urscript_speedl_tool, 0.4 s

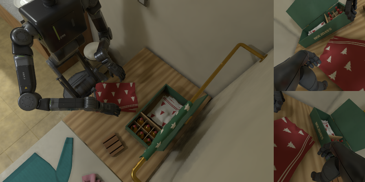R -90 1180 387, 5 100 -1, 99 -5 10, 54, tips 15 12 124, 21 81 125, 4 82 125, -12 82 122, -28 84 109. L -68 1179 637, 5 100 -1, -90 5 43, 54, tips 15 -12 124, 21 -81 125, 4 -82 125, -13 -82 122, -27 -84 109. Base. Camera 2052, 6 91 41, 100 -7 0

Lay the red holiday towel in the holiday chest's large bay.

speedl(in_tool([0.028, 0.008, 0.025, 0.03, 0.00, -0.11]), a=5) # right
rq_move(111) # right
set_thumb([0.000, 0.000, 0.000]) # right
set_index([0.000, 0.000, 0.000]) # right
set_middle([0.000, 0.000, 0.000]) # right
set_ring([0.000, 0.000, 0.000]) # right
set_little([0.000, 0.000, 0.000]) # right
speedl(in_tool([0.007, 0.004, 0.027, -0.02, -0.01, -0.09]), a=5) # left
rq_move(111) # left
set_thumb([0.000, 0.000, 0.000]) # left
set_index([0.000, 0.000, 0.000]) # left
set_middle([0.000, 0.000, 0.000]) # left
set_ring([0.000, 0.000, 0.000]) # left
set_little([0.000, 0.000, 0.000]) # left
set_base([0.000, 0.000, 0.000])
